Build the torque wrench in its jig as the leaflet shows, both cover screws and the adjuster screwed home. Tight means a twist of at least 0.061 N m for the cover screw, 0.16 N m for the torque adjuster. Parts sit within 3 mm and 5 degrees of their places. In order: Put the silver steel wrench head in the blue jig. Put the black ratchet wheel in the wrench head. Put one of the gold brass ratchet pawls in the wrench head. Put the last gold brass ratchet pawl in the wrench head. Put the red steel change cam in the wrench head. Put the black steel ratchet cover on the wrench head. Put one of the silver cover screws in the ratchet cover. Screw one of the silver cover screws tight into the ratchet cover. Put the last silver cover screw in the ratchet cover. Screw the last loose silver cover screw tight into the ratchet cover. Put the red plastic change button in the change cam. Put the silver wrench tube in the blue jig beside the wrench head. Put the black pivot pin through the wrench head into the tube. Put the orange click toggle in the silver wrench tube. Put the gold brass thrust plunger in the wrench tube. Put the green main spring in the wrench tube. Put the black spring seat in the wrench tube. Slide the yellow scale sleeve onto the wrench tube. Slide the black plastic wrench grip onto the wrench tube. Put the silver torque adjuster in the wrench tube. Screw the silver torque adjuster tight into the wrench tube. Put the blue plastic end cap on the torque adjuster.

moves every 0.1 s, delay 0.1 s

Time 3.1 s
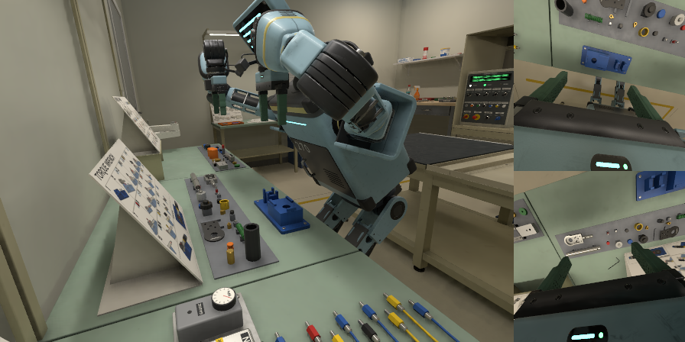C516 R463516501500600500534500406110e454497569 L508519429500600500466500594110e531496363

hold
R499501501500501500500 L500501499500501501500
R498503502500503500497e503497505 L501502497500502502500e507498496
R497507504500506500500e505495511 L503503494501503503500e516497491
R496510507500510500500e507495515 L505505490502505505500e524499486
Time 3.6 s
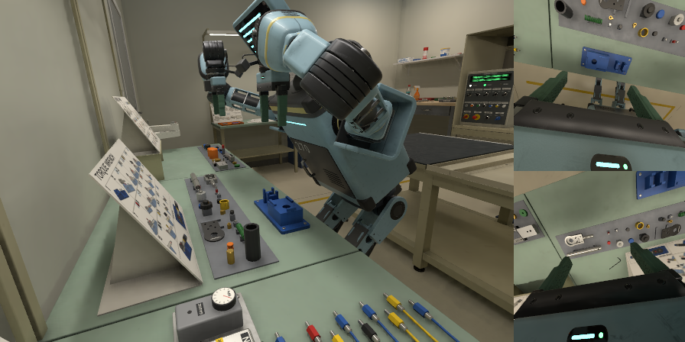C516 R462517501500600500531500405107e454496570 L509519428498600500468499595110e533496362

R494513509500513500500e508495518 L507507487502508507500e527505483
R493516510500515500495e509496519 L508508484502509508500e529511482
R492517511500516500500e508500518 L508508483502510509500
R492517512500516500497e505505516 L509509483502510509500
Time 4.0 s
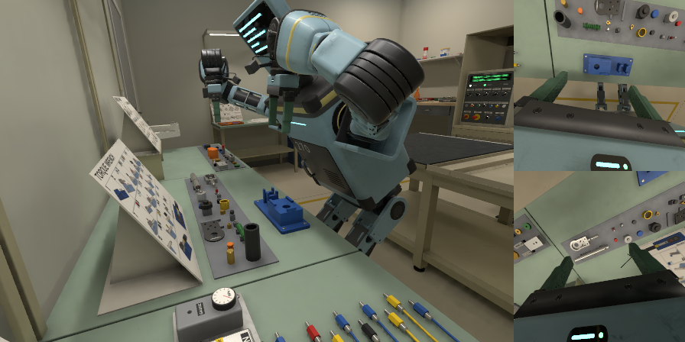C516 R459523505500600500511500401102e458494577 L512523422487599504480494598110e544498356

R492517511500516500500e504508514 L510508484502509509500
R492518511500516500500e504509513 L510508484503509509500
R491517511500516500500 L509509484503510508500
R492515511500516500495 L509508485503510508500
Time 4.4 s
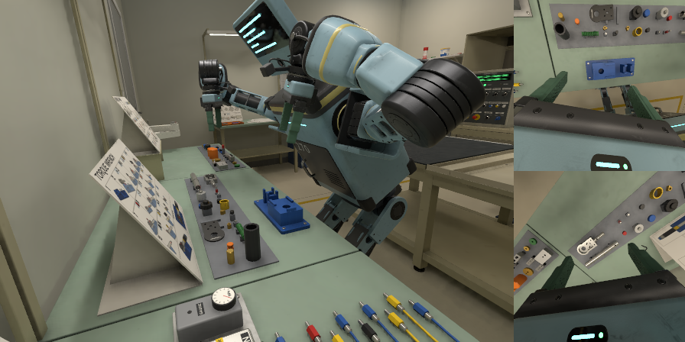C516 R455531510500600500485500401099e459498584 L517526415474596510496488599110e561506349

R492518512500516500500 L506506489502507507500
R492518512500516500500 L503502495
R494513510500512500500 L500500499500501500500
R497506505
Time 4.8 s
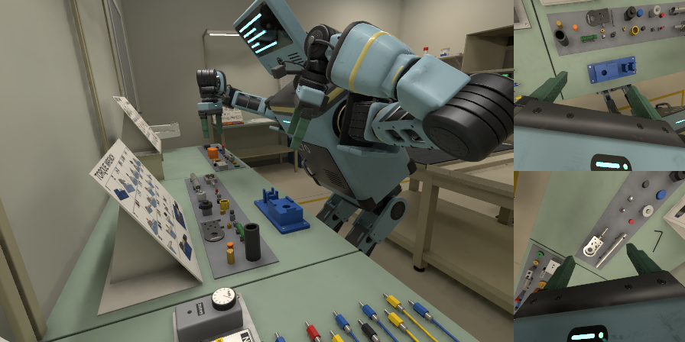C516 R452538515500600500462500407094e461502589 L519528411467593515506487599110e576512347

hold
hold
hold
R499502501500502500500 L500501498
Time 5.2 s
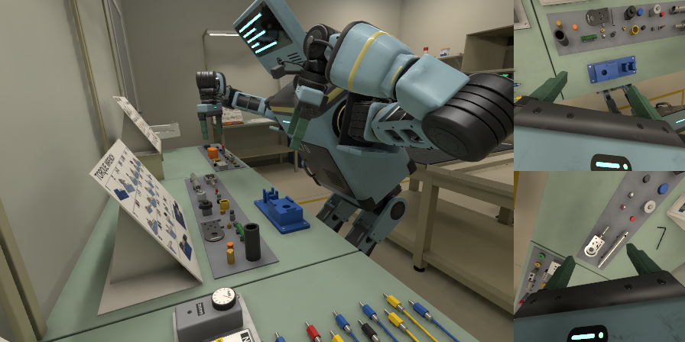C516 R451539516500600500460500408094e461503590 L519528411468594515506486599110e576512347

R498504501500503500503 L501502495
R497507503500505500500 L501503490
R497510506500508500492 L501504485500501501500
R496512508500510500500 L501505482501504504500
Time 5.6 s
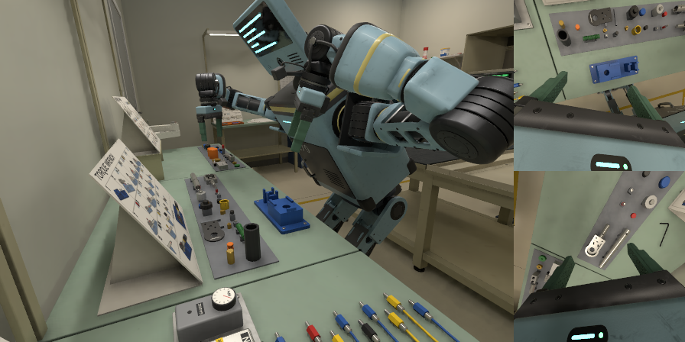C516 R450542517500600500454500411096e462504591 L519529408468594515506486599110e579513347

R495514509500512500500 L501505480502508507500
R494514509500512500500e505504509 L501506480502509509500
R494514509500512500496 L500506481502509509500
R494514509500512500500 L501506481502510509500
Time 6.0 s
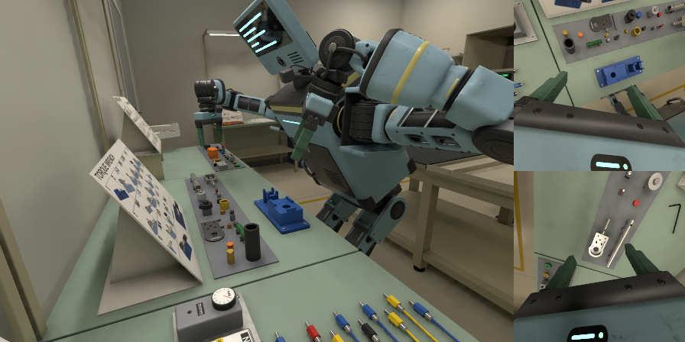C516 R448547521500600499439500421085e463506595 L520532399460589521519485597110e598516350

R494516509500512500500 L502506482502510509500e540507515
R495515507500512501500 L503506482502510509500e536507515
R496515507500512500496 L505506482503510509500
R496515505500512500500 L507507482503509510500
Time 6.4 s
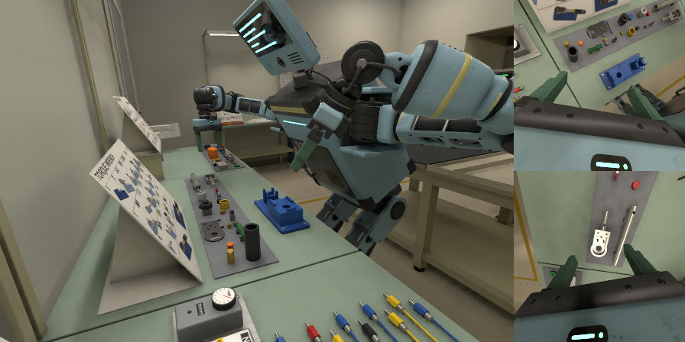C516 R445554524500600499425500433081e465510598 L521534391452582531536486592110e615518357

R496517505500512500500 L509508484502509509500
R498517504500511500500 L511507486502509509500
R499517504500511500495 L513508488502510509500
R500517502500512500500 L515508490502510509500
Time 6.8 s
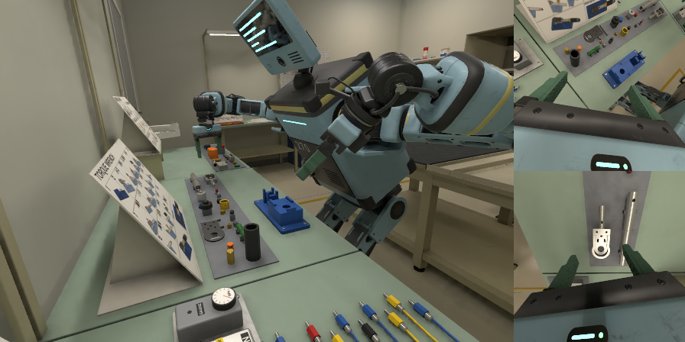C516 R444562526500600499415500448076e466512600 L526538385446573541550489586110e628521366

R500518500500512500500 L517508492502510509500
R499518499500512500500 L518508492502510509500
R499517500501511500496e499502500 L518508492502509509500
R500515500500507500500 L516507493502508508500
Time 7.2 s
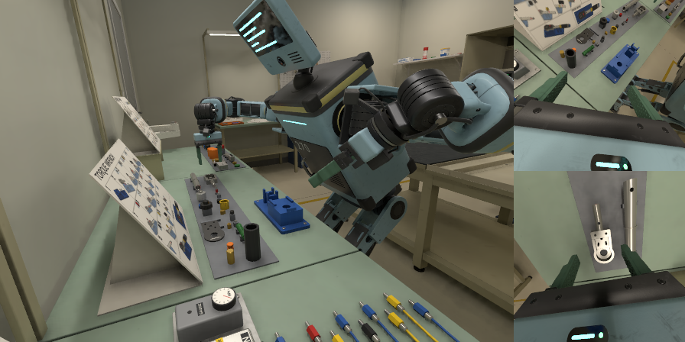C516 R444570526501600500406500465072e466515600 L534541381443564551564495577110e636525373

R500513500 L513506494502508506500
R499510500 L509505496501506504500
R499506500 L505503498501503502500
L503501499500501501500
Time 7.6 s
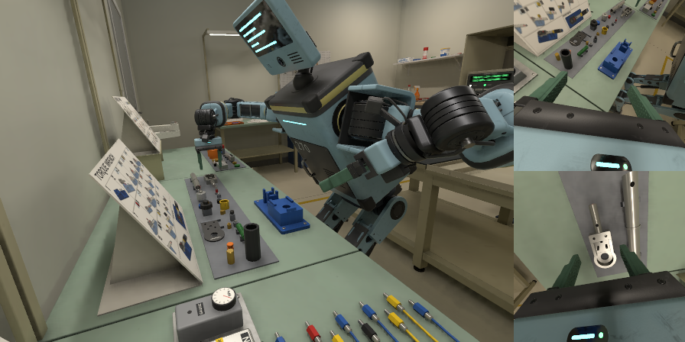C516 R443575526500600500405500469072e466517600 L539544379443558558572500570110e639530377

hold
hold
hold
R500502500
R500504499500500500497
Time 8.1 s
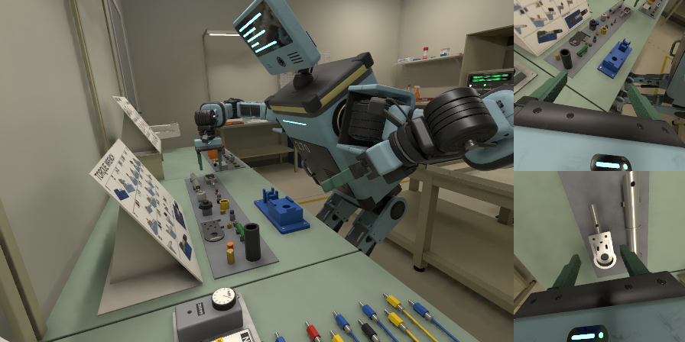C516 R443575526500600500405500468072e466517600 L539544379443558559572500570110e639530378

R499507500500500500507
R499510500501500500497
R499513500
R499515500500500501495
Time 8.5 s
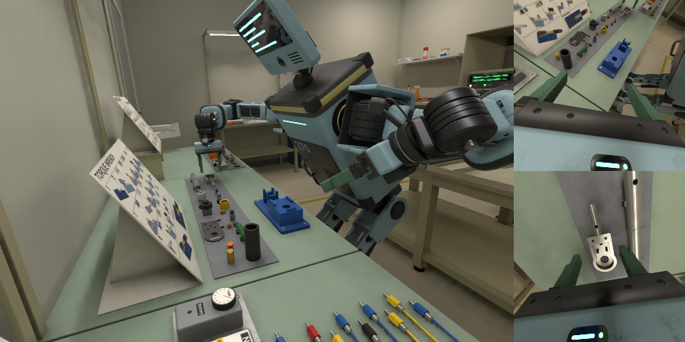C516 R443579526500600500405500468066e466518600 L539544379443558559572500570110e639530378

R499515501
R499515501
R499513500
R499511500500500500497
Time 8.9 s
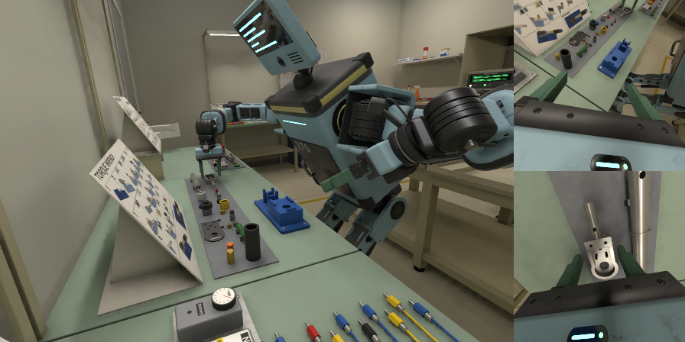C516 R443586527500600500405500468063e465521600 L539544379443558559572500570110e639530378

R499508500
R499505499
R500503499
hold
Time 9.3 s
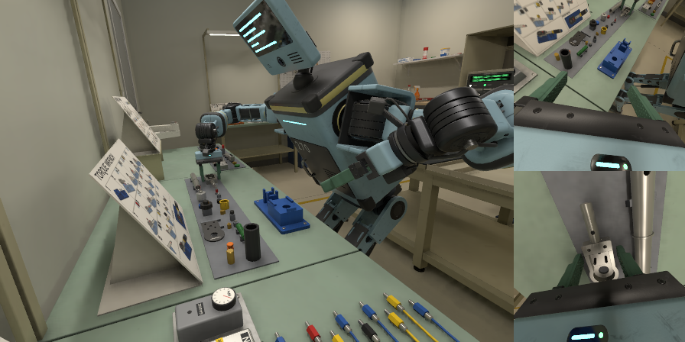C516 R442589526500600500405500468060e465522599 L539544379443558559572500570110e639530378

hold
R500499500500500500460
R500499500500500500460
R500500500500500500460
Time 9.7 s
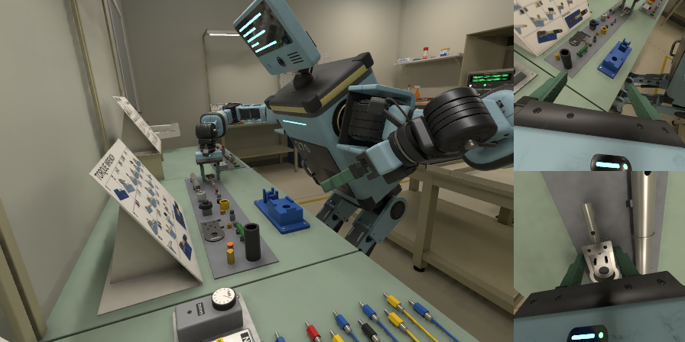C516 R442589526500600500405500468048e465522599 L539544379443558559572500570110e639530378

R500500500500500500490
R500500500500500500490
R500500500500500500490
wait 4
R500497500
R500493500
R500486499e500492500
R500481500e501490501
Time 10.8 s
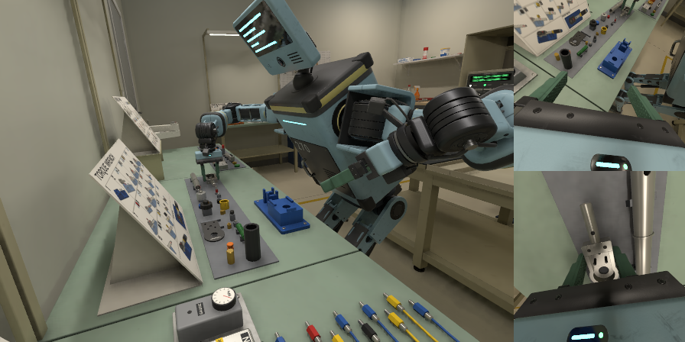C516 R442588526500600500405500468048e465522599 L539544379443558559572500570110e639530378

R499475501e501490501 Le499503500
R498472501
R499472500
R500472500
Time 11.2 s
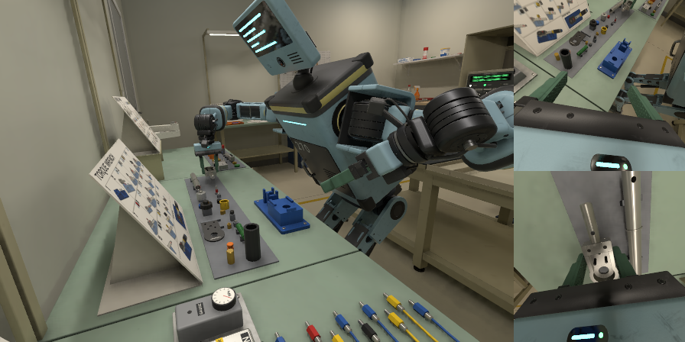C516 R442578527500600500405500468048e466518600 L539544379443558559572500570110e639531378

R500475500
R500479499
R500485499
R501491499 L500500500
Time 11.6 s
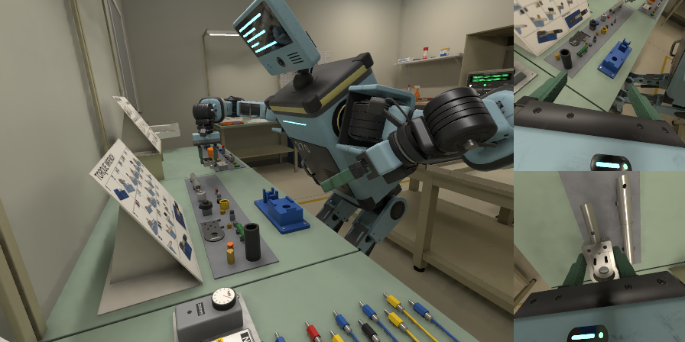C516 R442568527500600500405500468048e466515600 L539544379443558559572500570110e639531378

hold
hold
hold
R500498500 B500501500
B499506500
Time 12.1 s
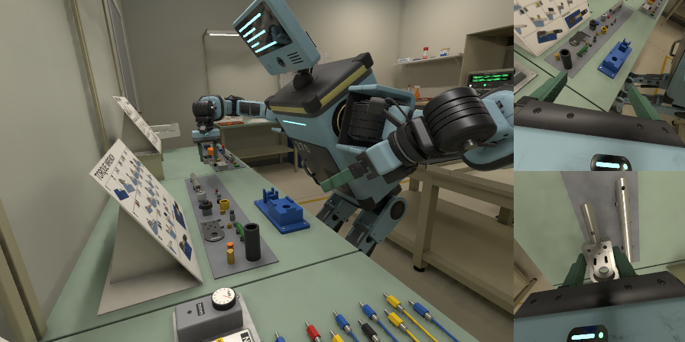C516 R442566526500600500405500468048e466514600 L539544379443558559572500570110e639531378

B498512500
B497517500
B496522500
B495527500
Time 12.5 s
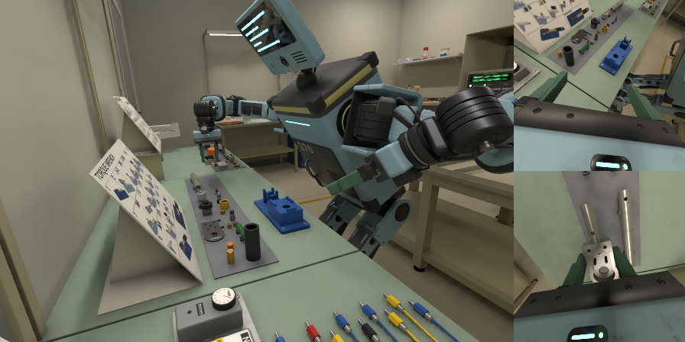C516 R445566521500600500405500468048e468514596 L542544374443558559572500570110e641531374

B494531500
B494533500
B494534500
B494534500
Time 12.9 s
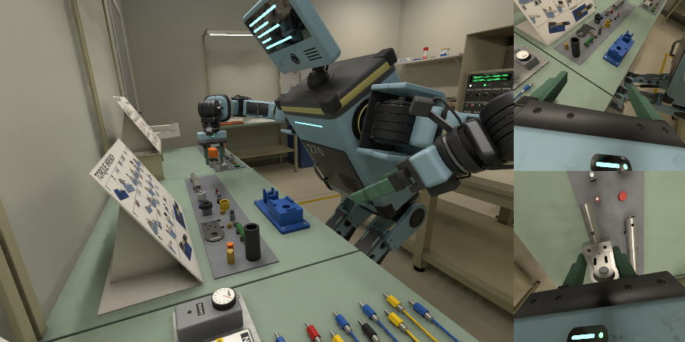C516 R452566509500600500405500468048e475514584 L549544361443558559572500570110e648531362

B494534500
B495532501
B495529501
B496524500
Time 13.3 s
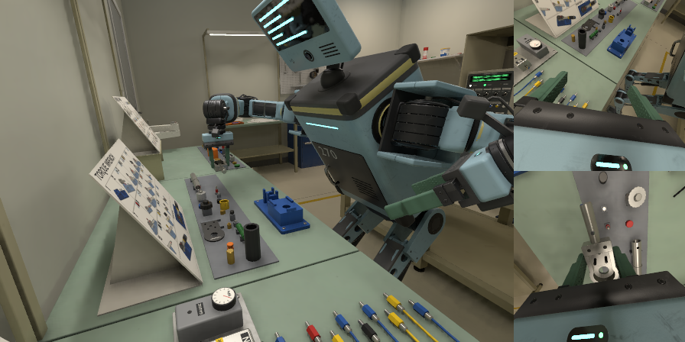C516 R460566496500600500405500468048e482514571 L557544348443558558572500570110e655531349

B496519500
B497515500
B499509500
hold
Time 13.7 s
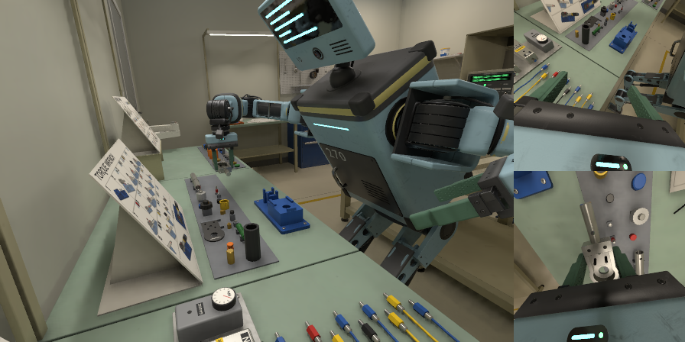C516 R464566489500600500405500468048e487514563 L561544341443558559572500570110e660531341

hold
hold
hold
hold
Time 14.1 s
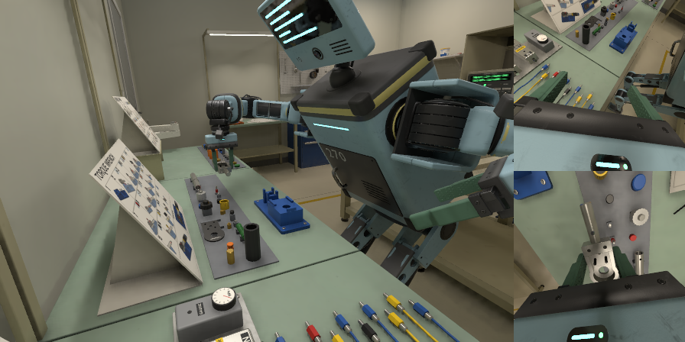C516 R463566489500600500405500468048e487514562 L561544341443558558572500570110e660531340

hold
hold
hold
R501498499500499500500
R501498497500496500500
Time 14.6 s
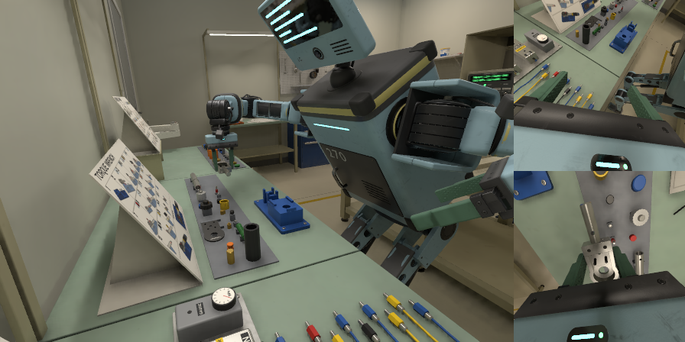C516 R464566489500600500405500468048e487514562 L561544341443558558572500570110e660531340

R502499494500492500500
R503499491500489500500
R504499489500485500500
R505499486500481500500
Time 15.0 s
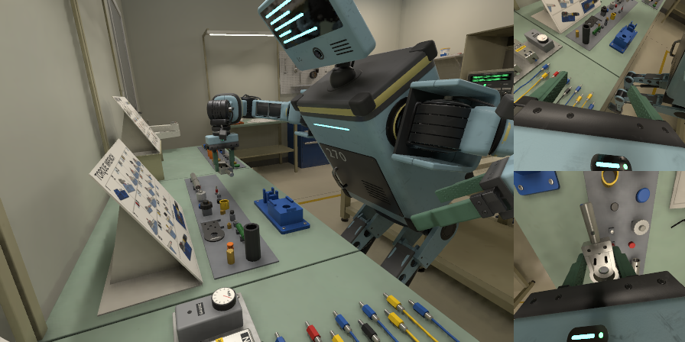C516 R465566485500600500411500455048e486514560 L561544341443558558572500570110e660531340

R507499484500478500500
R509499481500474500500
R510499479500471500500
R511500478500469500500
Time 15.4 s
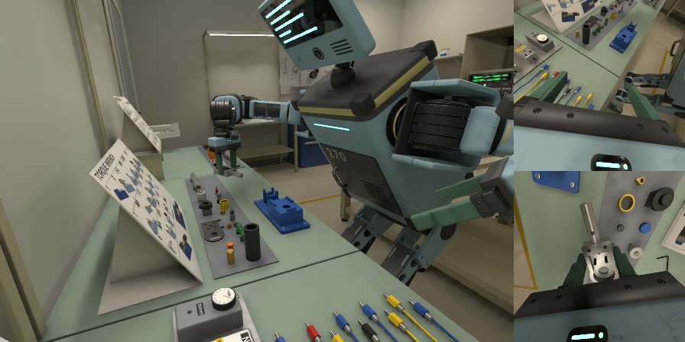C516 R468566478500600500433500426048e482514555 L561544341443558558572500570110e660531340

R513500477500467500500
R515500475500464500500
R516500474500462500500
R518500474500461500500
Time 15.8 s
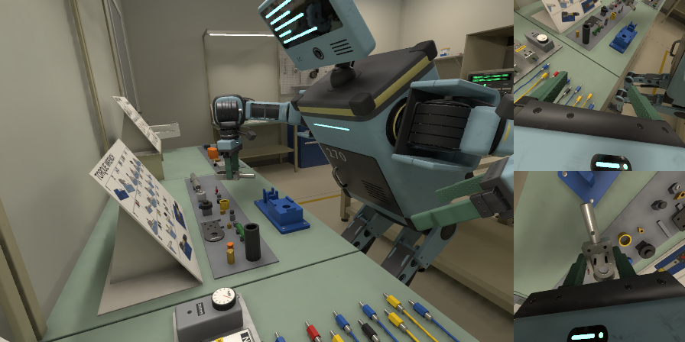C516 R475567467500600500481500402048e477515546 L561544341443558558572500570110e660531340

R520500474500460500500
R521500474500459500500
R522500475500459500500
R523500476500459500500
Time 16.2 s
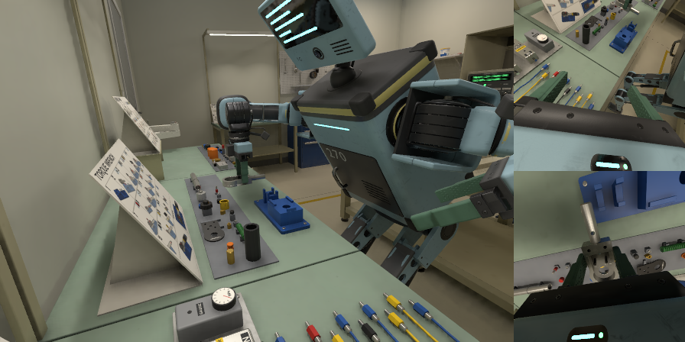C516 R484568456500600500542500409048e473516534 L561544341443558558572500570110e660531340

R524500477500460500500e492509472
R524500479500461500500e494509472
R524499481500463500500
R523499482500465500500
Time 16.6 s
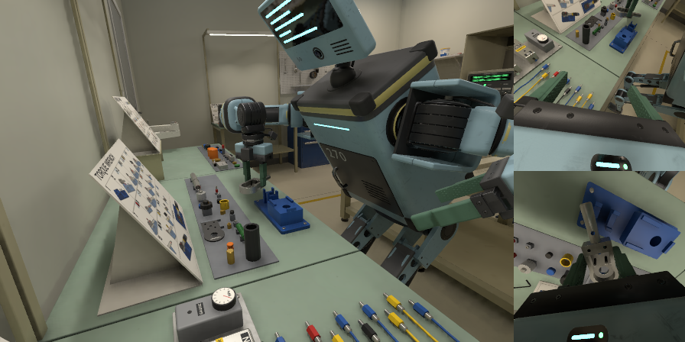C516 R495568447499600500587501450048e470519521 L561544341443558558572500570110e660531340

R523500484500466499500
R521498485500469499500
R519498488500473500500e499505478
R518498490500476500500
